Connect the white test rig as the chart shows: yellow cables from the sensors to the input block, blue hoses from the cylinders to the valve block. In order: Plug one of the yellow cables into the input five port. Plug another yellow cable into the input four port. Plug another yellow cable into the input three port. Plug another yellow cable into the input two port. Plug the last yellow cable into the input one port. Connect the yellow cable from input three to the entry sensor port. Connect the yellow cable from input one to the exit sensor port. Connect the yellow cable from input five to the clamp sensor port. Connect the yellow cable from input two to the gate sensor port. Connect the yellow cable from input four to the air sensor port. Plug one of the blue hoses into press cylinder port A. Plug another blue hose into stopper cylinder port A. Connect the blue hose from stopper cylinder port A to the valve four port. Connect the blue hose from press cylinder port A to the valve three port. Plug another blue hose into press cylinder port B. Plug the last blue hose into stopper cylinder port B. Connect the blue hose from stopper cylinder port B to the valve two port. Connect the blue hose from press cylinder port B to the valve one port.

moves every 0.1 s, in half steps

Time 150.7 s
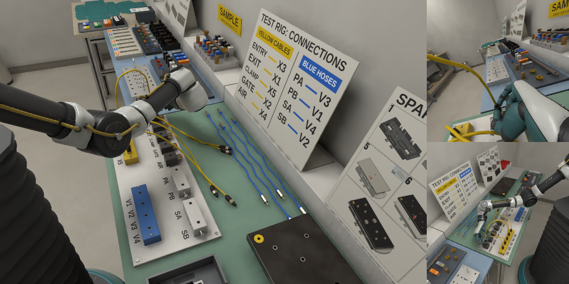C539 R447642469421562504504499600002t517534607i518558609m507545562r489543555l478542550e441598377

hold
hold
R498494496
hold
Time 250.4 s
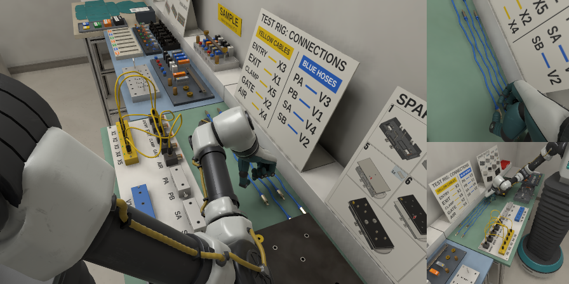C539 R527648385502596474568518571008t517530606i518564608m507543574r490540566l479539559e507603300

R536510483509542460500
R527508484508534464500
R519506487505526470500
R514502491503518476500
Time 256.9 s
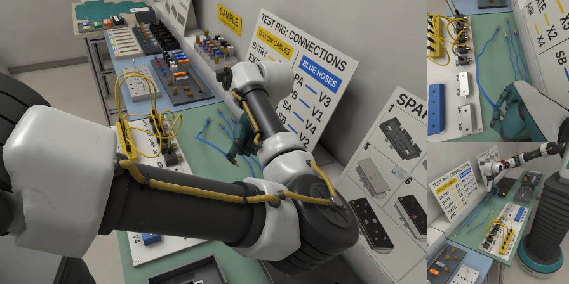C539 R509624384455574450513561578001t519535608i519557608m507545563r490543556l478542551e528578307

R434500527523482565500
R432508529527486566500
R430514532531490565500
R427520532535494563500
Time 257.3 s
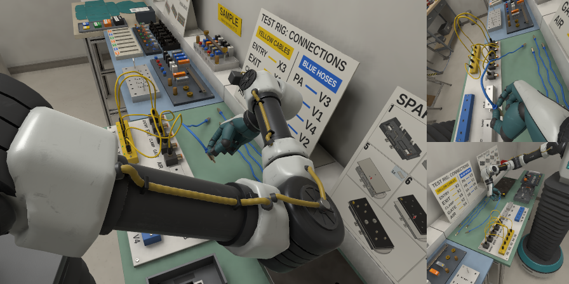C539 R496625389432557454480545587001t519535608i519556608m507545563r490543556l478542551e525582309

R423526533538498560500
R423530533538502557500
R424530532537506551500
R431528530534508543500
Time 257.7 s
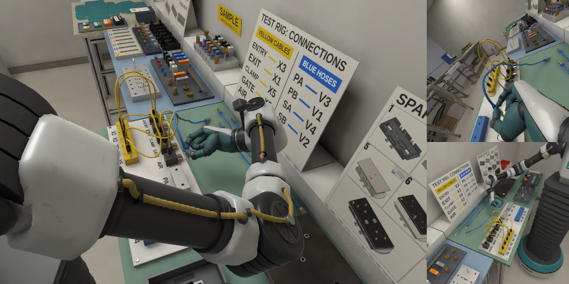C539 R481629396414537466468511594001t519535608i519556608m507545563r490543556l478542551e515593313

R450534520525508530500
R468538512514506517500
R486534504505504507500
R494526500
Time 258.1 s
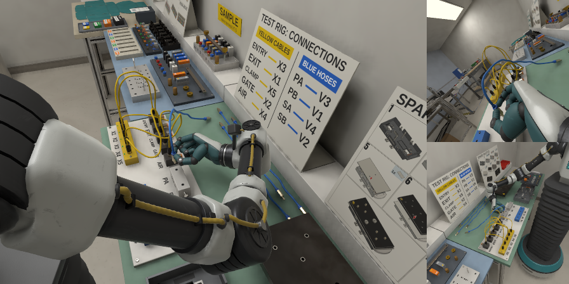C539 R473636400407527474472496596001t519535608i519556608m507545563r490543556l478542551e507599316

R498512499
R498504499
hold
hold
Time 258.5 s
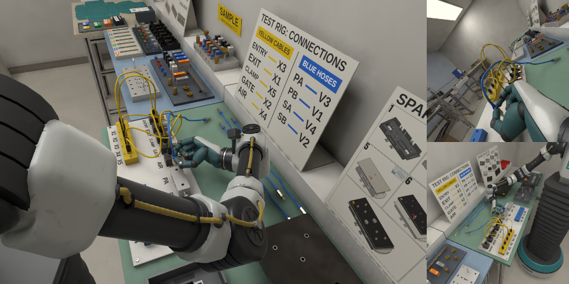C539 R473638400407527474472496596001t519535608i519556608m507545563r490543556l478542551e506600317

hold
hold
hold
R498496496
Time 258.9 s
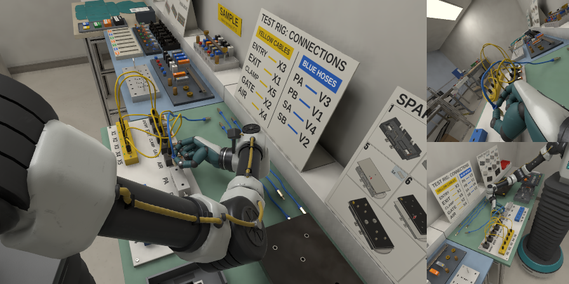C539 R473638400407528474472496596001t519535608i519556608m507545563r490543556l478542551e506600317

hold
hold
hold
hold
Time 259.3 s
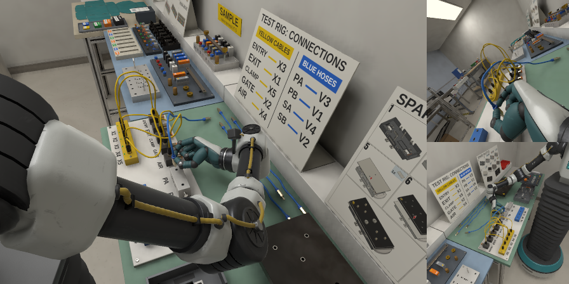C539 R474638399407528474472496596000t519536607i519556609m507545563r490543556l478542551e506600316

hold
hold
hold
R502502501505506504500
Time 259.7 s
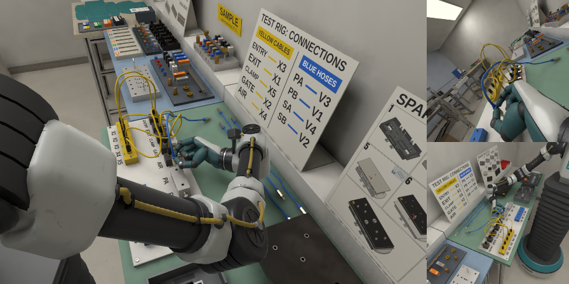C539 R474638399407528474472496596000t519536607i518557609m507545563r490543556l478542551e506600317

R504506501508512509500
R503510500506512508500
R500508500
R498508499
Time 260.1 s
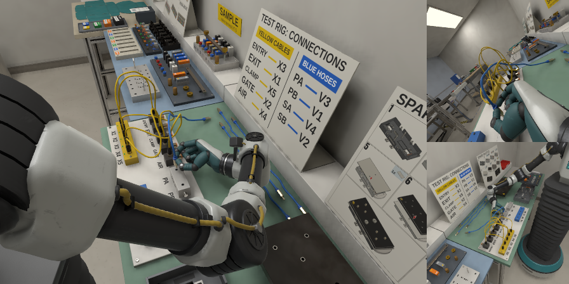C539 R474640400405524481478492597000t519536607i518557609m507545563r490543556l478542551e506600316

R498506499
R498506499
R497504500
R498504499
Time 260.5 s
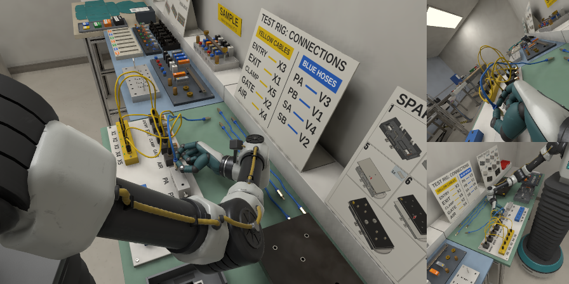C539 R474642400405524481478492597000t519536607i518557609m507545563r490543556l478542551e505601317

R497504497
R497504497
hold
R498502499
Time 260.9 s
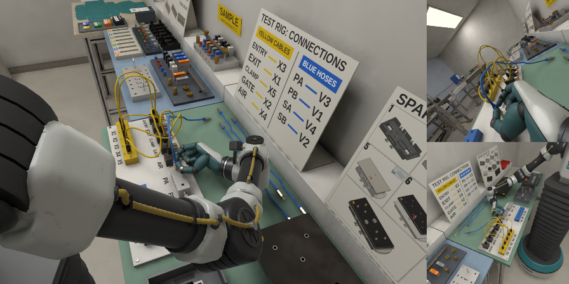C539 R474643400405524481478491597000t519536607i518557609m507545563r490543556l478542551e504601317

hold
hold
hold
R497504497502500501500t501523482i506477481
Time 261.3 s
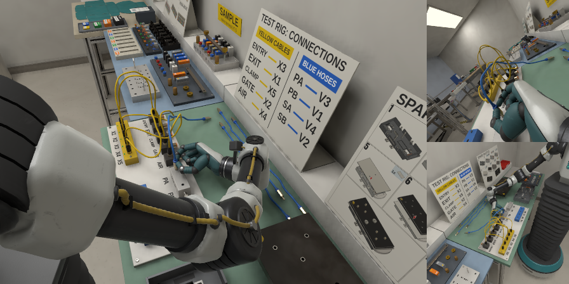C539 R474643400405524481478491597000t519536607i518557609m507545563r490543556l478542551e504601318

R498506496504500501500t501524481i506476480
R498508496504500501500
R500510497506500500500t501525481
R500512497504500501500
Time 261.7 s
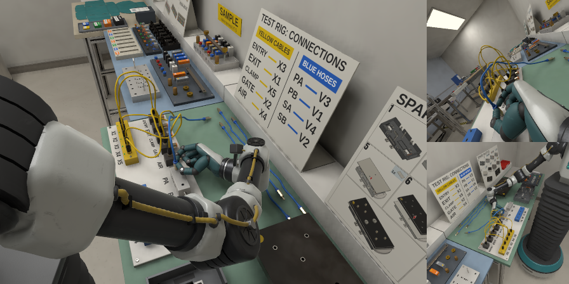C539 R474643400405524481478488597000t519536607i518557609m507545563r490543556l478542551e504601318

R498516496504500501500
R498518496504500501500
R498518496
R498520496503500500500
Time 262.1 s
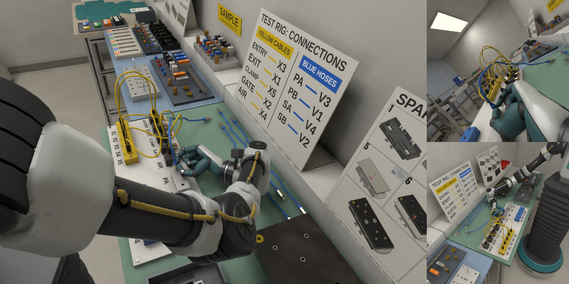C539 R475645400404524482478484596000t520536607i518557609m507545563r490543556l478542551e503601321

R498520496503500500500
R496512499t503520486i505480486
hold
R495508496t503521485i505480485
